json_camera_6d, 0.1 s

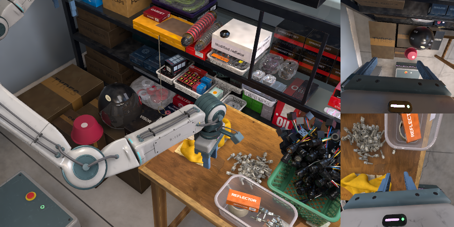R 123 142 1095, 8 74 67, -51 61 -61, 36. L -469 -465 1581, 1 71 70, 77 44 -46, 110. Camera 977, -1 -71 -70
{"right": {"position": [0.123, 0.142, 1.095], "rotation": [0.857, 0.293, -0.424, -0.509, 0.610, -0.607], "gripper": 0.036}, "left": {"position": [-0.469, -0.465, 1.581], "rotation": [0.636, -0.545, 0.547, 0.772, 0.442, -0.457], "gripper": 0.110}}

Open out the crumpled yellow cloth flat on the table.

{"right": {"position": [0.082, 0.110, 1.134], "rotation": [0.810, 0.385, -0.443, -0.586, 0.573, -0.573], "gripper": 0.036}, "left": {"position": [-0.469, -0.465, 1.581], "rotation": [0.636, -0.545, 0.546, 0.772, 0.441, -0.458], "gripper": 0.110}}
